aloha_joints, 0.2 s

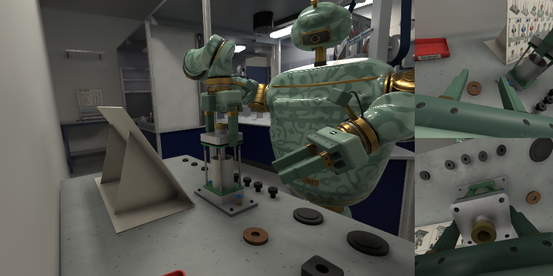R joints 130 24 -104 96 -98 102 -136, 500 -83 1018, 1 0 -100, 13 99 0, 82. L joints 71 59 -61 129 66 -47 -141, 533 111 985, 60 -67 -44, -74 -67 0, 57. Torso joints 235. Base. Camera 893 317 1125, -64 -74 -18, -75 66 -5
[1.235, 1.027, -1.060, 2.255, 1.160, -0.818, -2.466, 0.51, 2.262, 0.412, -1.823, 1.676, -1.706, 1.780, -2.377, 0.74, 0.235, 0.000, 0.000, 0.000]

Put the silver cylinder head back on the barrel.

[1.234, 1.028, -1.060, 2.256, 1.159, -0.818, -2.465, 0.51, 2.255, 0.413, -1.824, 1.682, -1.710, 1.773, -2.369, 0.65, 0.235, 0.000, 0.000, 0.000]
